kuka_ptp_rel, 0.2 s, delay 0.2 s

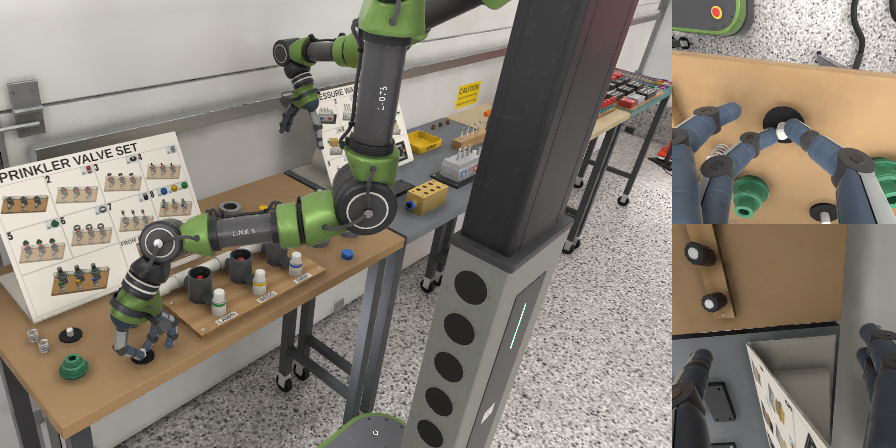R joints 0 49 27 0 -116 0, 643 -224 171, 0 0 -100, 100 0 0, 126, tips 0 -75 146, 12 74 147, -12 74 147. L joints 47 -8 87 -27 -53 -125, 305 502 23, 5 -8 -100, 0 100 -8, 20, tips 0 9 145, 12 -46 147, -12 -11 148. Torso joints 840. Camera -433 893 792, 55 -67 -50, -73 -67 11

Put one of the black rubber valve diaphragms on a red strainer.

R: PTP_REL {A1 0.01, A2 -0.03, A3 0.06, A4 0.00, A5 -0.03, A6 -0.01}
L: PTP_REL {A1 0.03, A2 -0.17, A3 0.87, A4 0.24, A5 -0.60, A6 -0.41}
L: GRIP(5.2)
